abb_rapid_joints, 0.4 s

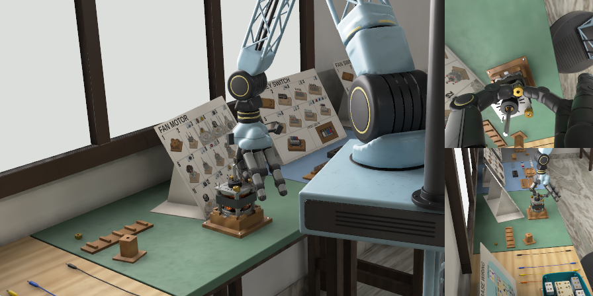R joints 52 35 21 126 -31 24 -146, 488 -288 919, 0 0 -100, -77 64 0, 15, tips 0 -22 157, 30 117 164, 0 17 159, -30 115 165. Torso joints 580. Base. Camera -184 1257 1524, 42 -86 -29, -90 -42 -6
MoveAbsJ [51.7,35.5,20.8,125.6,-30.8,23.8,-145.9], vmax, fine, tool0;
g_MoveTo 15.1;
Set_thumb [0.0,-21.6,157.1];
Set_index [30.3,117.1,163.5];
Set_middle [0.0,16.8,159.3];
Set_ring [-30.3,115.4,164.6];
Set_torso [580.5];
Set_base [0.0,0.0,0.0];

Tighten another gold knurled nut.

MoveAbsJ [45.0,34.3,12.9,125.6,-19.5,21.8,-120.8], vmax, fine, tool0;
g_MoveTo 0.4;
Set_thumb [0.0,-15.8,155.2];
Set_index [30.3,105.5,171.0];
Set_middle [0.0,7.9,155.4];
Set_ring [-30.3,102.4,173.3];
